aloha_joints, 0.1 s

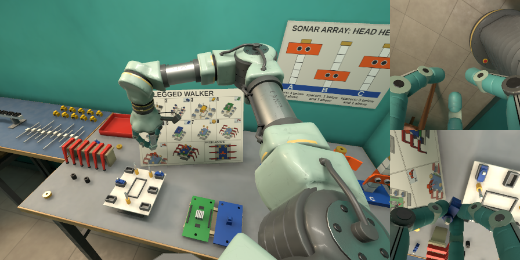R joints 106 52 -109 102 -118 97 98, 513 -315 171, 10 -6 -99, -20 98 -8, 8, tips 0 -17 147, 8 6 145, -7 6 145. L joints 109 63 -83 129 -114 129 -67, 348 287 282, 0 0 -100, 0 -100 0, 30, tips 0 23 147, 20 -11 147, -20 -11 147. Torso joints 357. Base. Head -47 38. Camera 84 -64 604, 53 -58 -62, -74 -68 0
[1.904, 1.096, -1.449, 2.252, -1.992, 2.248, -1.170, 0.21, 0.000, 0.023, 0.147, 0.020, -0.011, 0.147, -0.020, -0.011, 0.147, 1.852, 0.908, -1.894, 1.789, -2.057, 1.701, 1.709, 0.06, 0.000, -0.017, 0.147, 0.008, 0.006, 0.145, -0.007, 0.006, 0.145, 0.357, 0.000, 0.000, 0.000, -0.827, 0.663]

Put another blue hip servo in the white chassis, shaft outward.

[1.905, 1.097, -1.448, 2.251, -1.991, 2.249, -1.170, 0.21, 0.000, 0.023, 0.147, 0.020, -0.012, 0.147, -0.020, -0.012, 0.147, 1.774, 0.713, -1.882, 1.645, -2.034, 1.627, 1.554, 0.00, 0.000, -0.005, 0.142, 0.006, -0.002, 0.143, -0.004, -0.002, 0.142, 0.356, 0.000, 0.000, 0.000, -0.827, 0.663]
